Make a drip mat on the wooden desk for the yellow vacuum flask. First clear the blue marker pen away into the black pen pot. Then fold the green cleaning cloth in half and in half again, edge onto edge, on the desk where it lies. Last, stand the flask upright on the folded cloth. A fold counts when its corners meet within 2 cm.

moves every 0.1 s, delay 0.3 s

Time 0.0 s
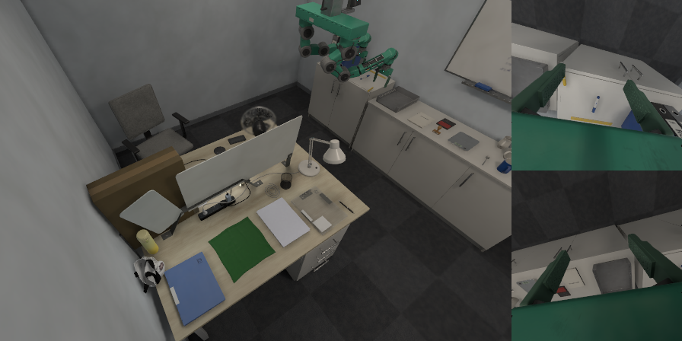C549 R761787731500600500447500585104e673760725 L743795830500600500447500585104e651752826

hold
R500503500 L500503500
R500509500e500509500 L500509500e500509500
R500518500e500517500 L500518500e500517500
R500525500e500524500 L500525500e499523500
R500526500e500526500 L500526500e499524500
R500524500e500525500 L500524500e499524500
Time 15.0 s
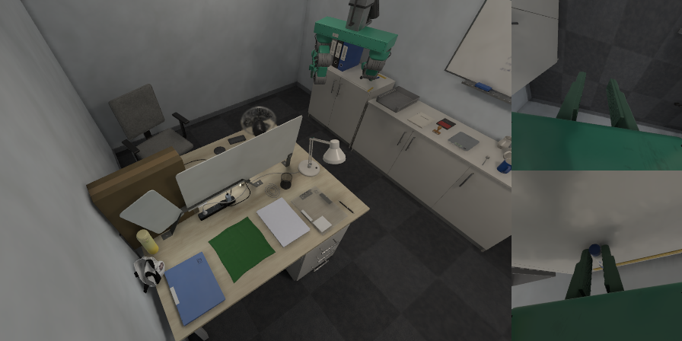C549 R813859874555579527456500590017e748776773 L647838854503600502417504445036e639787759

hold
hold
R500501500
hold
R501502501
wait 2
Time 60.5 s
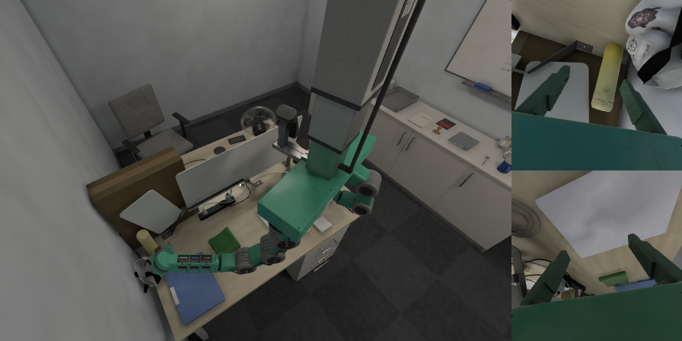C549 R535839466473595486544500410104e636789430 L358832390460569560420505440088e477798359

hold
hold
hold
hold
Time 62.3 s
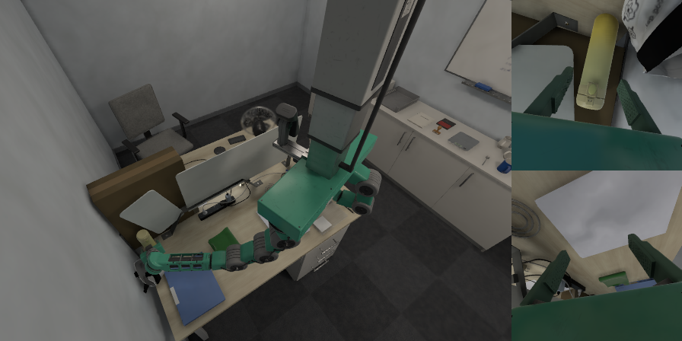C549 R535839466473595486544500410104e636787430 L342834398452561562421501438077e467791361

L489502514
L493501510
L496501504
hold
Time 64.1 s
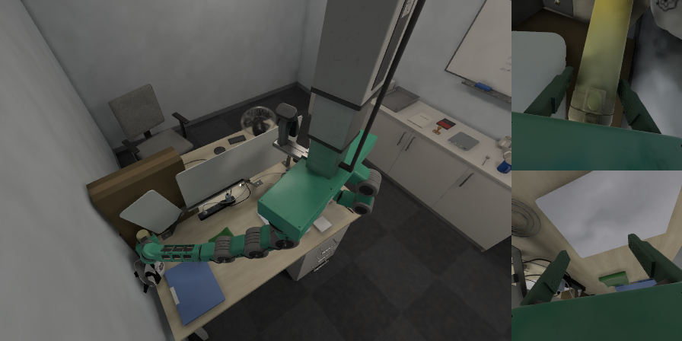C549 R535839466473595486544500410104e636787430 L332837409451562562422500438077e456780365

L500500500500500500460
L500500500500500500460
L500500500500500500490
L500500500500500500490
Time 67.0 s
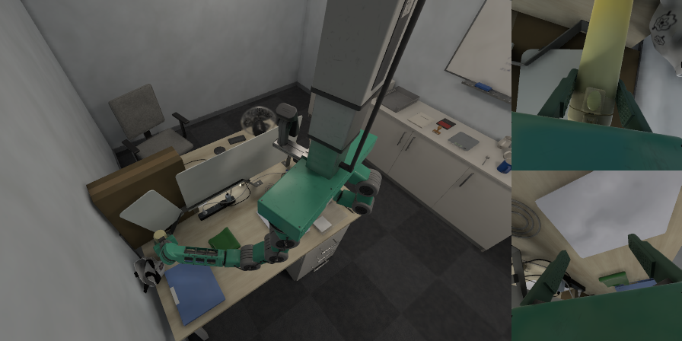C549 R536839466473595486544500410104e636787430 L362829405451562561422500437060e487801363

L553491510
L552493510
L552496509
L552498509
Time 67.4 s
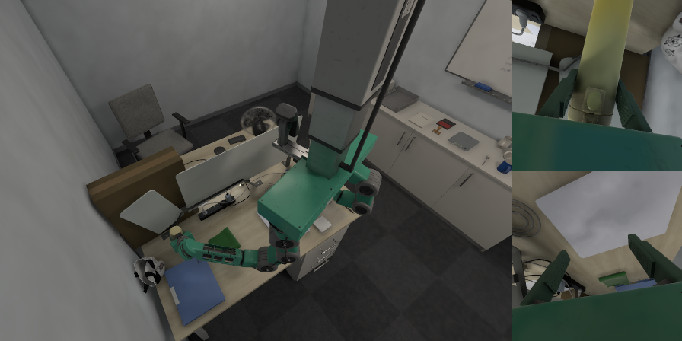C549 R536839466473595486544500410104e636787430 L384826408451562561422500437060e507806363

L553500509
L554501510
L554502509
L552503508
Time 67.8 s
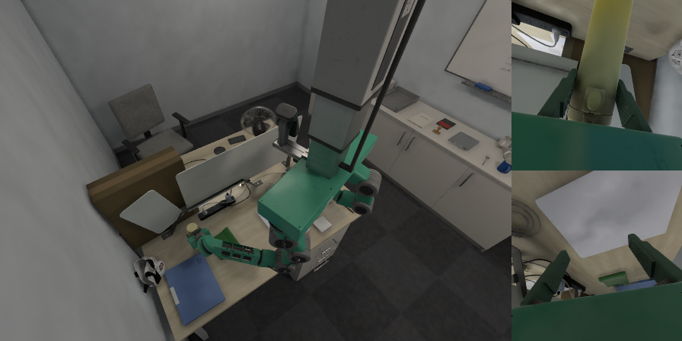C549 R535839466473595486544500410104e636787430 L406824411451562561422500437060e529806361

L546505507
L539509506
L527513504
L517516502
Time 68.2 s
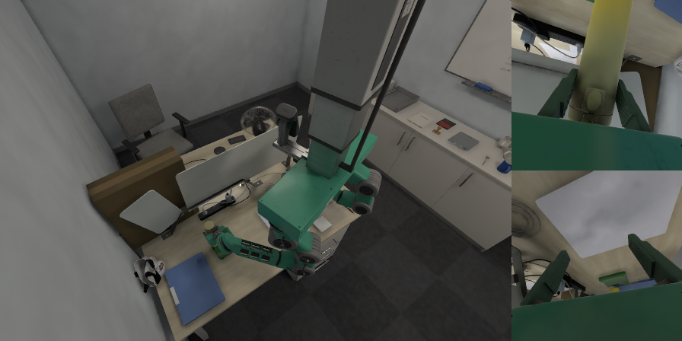C549 R536839466473595486544500410104e636787430 L428825415451562561422500437060e551800355

L508514501
L504512500
L501508500
L501506500
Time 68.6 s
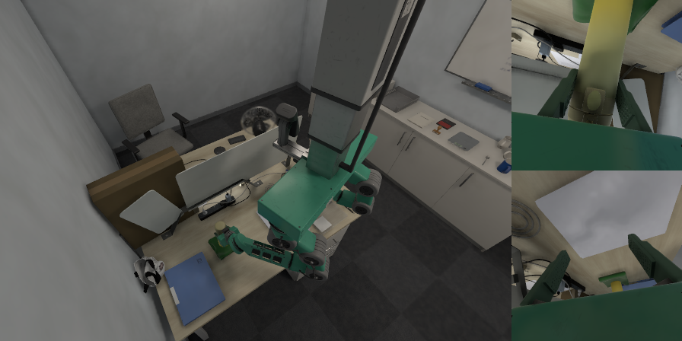C549 R536839466473595486544500410104e636787430 L441831416451561562422500438060e562794349

hold
hold
hold
L500499500
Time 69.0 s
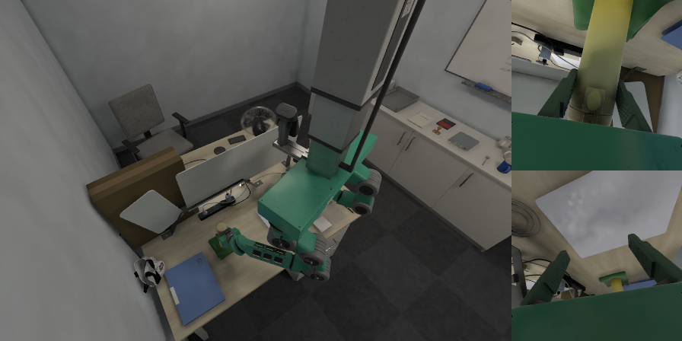C549 R535839466473595486544500410104e636787430 L441834416451561562422500438060e563793348

hold
hold
hold
hold
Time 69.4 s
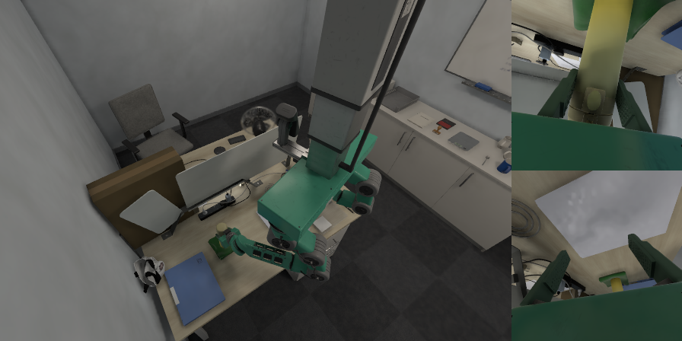C549 R535839466473595486544500410104e636787430 L441834416451561562422500438060e563793348

L500499500
hold
hold
hold
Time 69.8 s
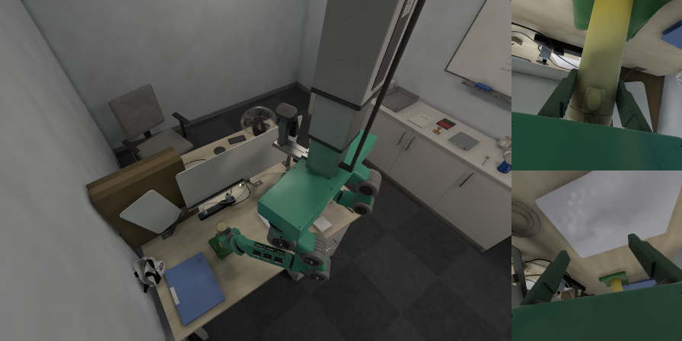C549 R535839466473595486544500410104e636787430 L441834416451561562422500438060e563794348

L500501500500500500530
hold
hold
hold
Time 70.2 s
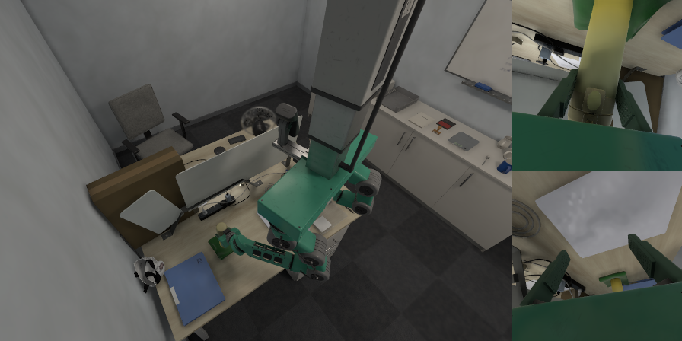C549 R535839466473595486544500410104e636787430 L441834416451561562422500438060e563794348

hold
hold
hold
hold
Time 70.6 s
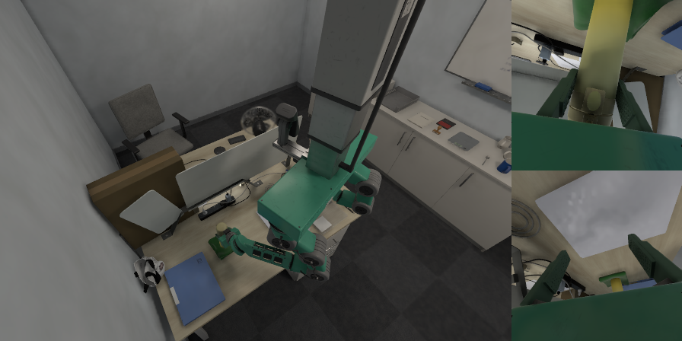C549 R535839466473595486544500410104e636787430 L441834416451561562422500438065e563794348

hold
L501502500
L501504500
hold
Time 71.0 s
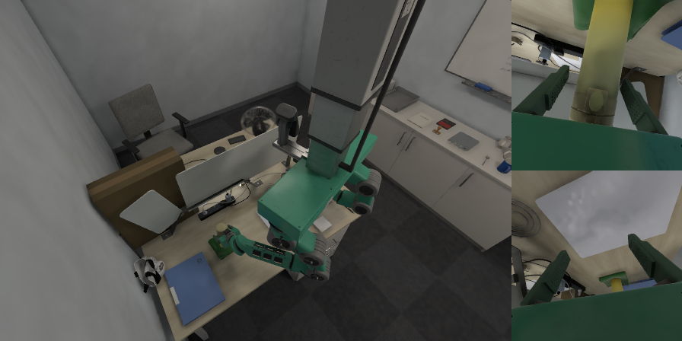C549 R535839466473595486544500410104e636787430 L441834416451561562422500438090e563794348

L501500499
L504496495
L508493490
Re500499500 L512489484e518493508
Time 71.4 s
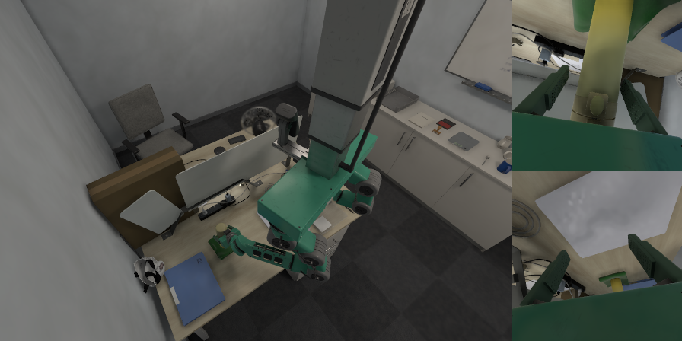C549 R535839466473595486544500410104e636787430 L442835416451561562422500438090e563793348

L516485480499500499500
L516479478497500497500
L513472478494500495500
L508466480490500492500
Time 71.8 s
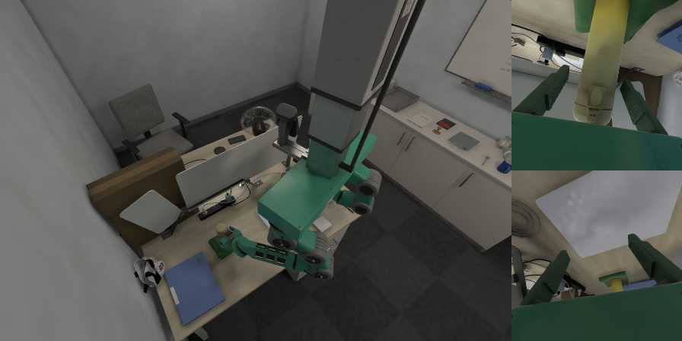C549 R535839466473595486544500410104e636787430 L445832412451561562422500438090e568791350

L505462482487501489500
L503461482486500488500
L503462483486500489500
L503470486489500491500e462511501
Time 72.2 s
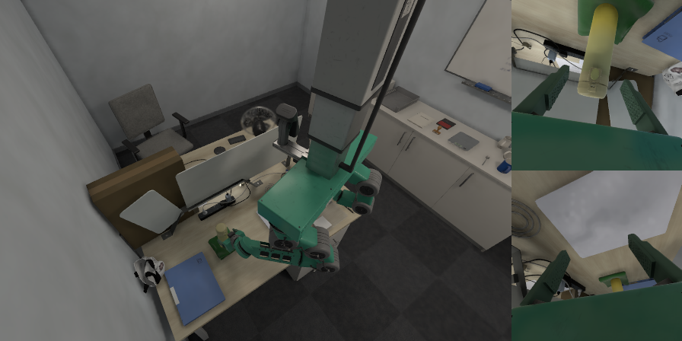C549 R536839466473595486544500410104e636787430 L450821403455569556422500438090e572787355

L502479490492500494500e469510502
L500489495495500497500e480507501
hold
L500500500
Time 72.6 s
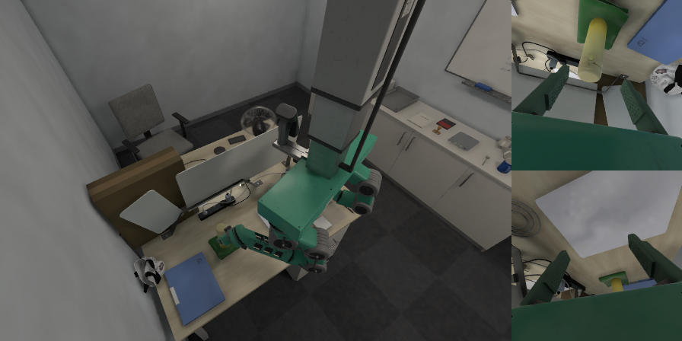C549 R535839466473595486544500410104e636787430 L452806397467584542422500438090e558792356

hold
hold
hold
hold
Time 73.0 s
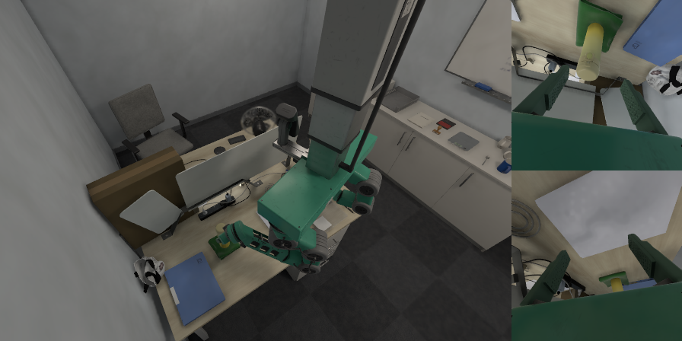C549 R535839466473595486544500410104e636787430 L452804395469587539422499438090e553794356

hold
hold
hold
hold
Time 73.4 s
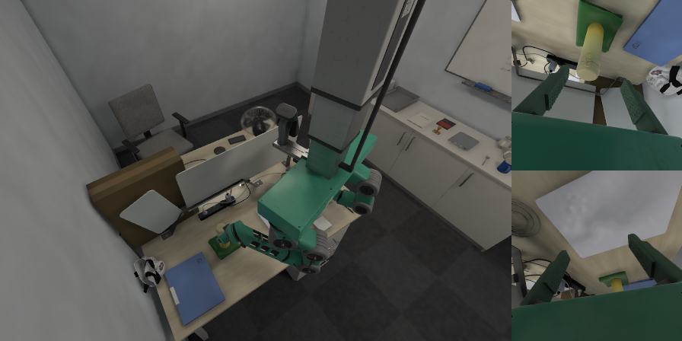C549 R535839466473595486544500410104e636787430 L452804395469587539422499438090e553794356

hold
hold
hold
hold
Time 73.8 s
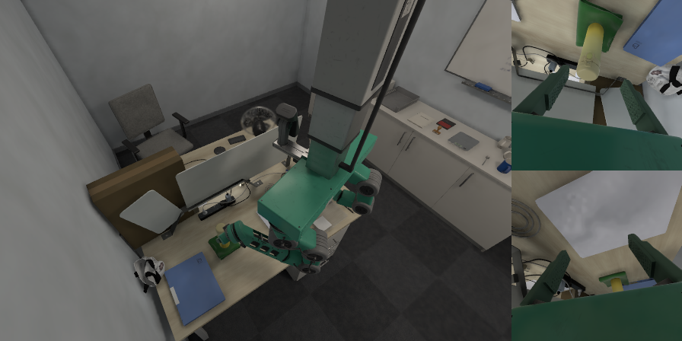C549 R535839466473595486544500410104e636787430 L452804395469587539422499438090e553794356

done
